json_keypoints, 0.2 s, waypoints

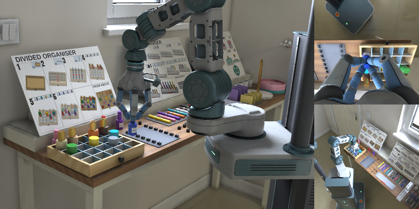R 411 -117 148, 0 0 -100, 100 -2 0, 11, tips 0 -14 157, 15 0 157, 0 16 157, -15 0 157. Base. Camera 512 1222 589, -13 -95 -29, -99 12 5
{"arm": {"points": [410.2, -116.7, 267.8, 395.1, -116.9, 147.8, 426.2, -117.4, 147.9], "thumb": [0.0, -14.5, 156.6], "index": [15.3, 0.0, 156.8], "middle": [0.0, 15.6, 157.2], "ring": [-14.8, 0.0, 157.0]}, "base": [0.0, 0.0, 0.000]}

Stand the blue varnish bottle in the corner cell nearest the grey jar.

{"arm": {"points": [409.7, -116.1, 264.3, 400.0, -116.1, 144.3, 420.0, -116.6, 144.3], "thumb": [0.0, -4.4, 150.9], "index": [-1.8, 0.0, 147.4], "middle": [0.0, -2.1, 147.5], "ring": [1.8, 0.0, 147.5]}, "base": [-0.1, 0.0, 0.001]}
